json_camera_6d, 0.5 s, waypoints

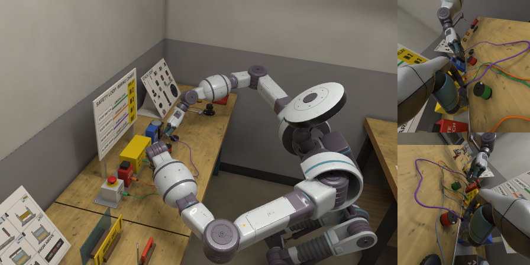R -178 23 1739, -48 75 46, -30 35 -89, 1, tips 24 42 133, 27 72 135, 9 56 78. L -222 146 1518, -40 61 68, -13 70 -70, 0, tips 24 -43 133, 27 -73 135, 9 -56 78. Base. Camera 1838, 8 -84 -53
{"right": {"position": [-0.178, 0.023, 1.739], "rotation": [0.823, 0.566, -0.053, -0.299, 0.351, -0.887], "gripper": 0.001, "thumb": [0.024, 0.042, 0.133], "index": [0.027, 0.072, 0.135], "middle": [0.009, 0.056, 0.078]}, "left": {"position": [-0.222, 0.146, 1.518], "rotation": [0.908, 0.370, 0.198, -0.131, 0.699, -0.703], "gripper": 0.000, "thumb": [0.024, -0.043, 0.133], "index": [0.027, -0.073, 0.135], "middle": [0.009, -0.056, 0.078]}, "base": [0.000, 0.000, 0.000]}

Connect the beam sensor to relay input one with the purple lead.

{"right": {"position": [-0.208, 0.050, 1.757], "rotation": [0.837, 0.546, -0.012, -0.243, 0.353, -0.903], "gripper": 0.000, "thumb": [0.025, 0.049, 0.131], "index": [0.028, 0.065, 0.132], "middle": [0.009, 0.056, 0.078]}, "left": {"position": [-0.260, 0.167, 1.562], "rotation": [0.898, 0.418, 0.137, -0.219, 0.695, -0.684], "gripper": 0.000, "thumb": [0.026, -0.053, 0.129], "index": [0.028, -0.064, 0.131], "middle": [0.009, -0.055, 0.079]}, "base": [0.000, 0.000, 0.000]}
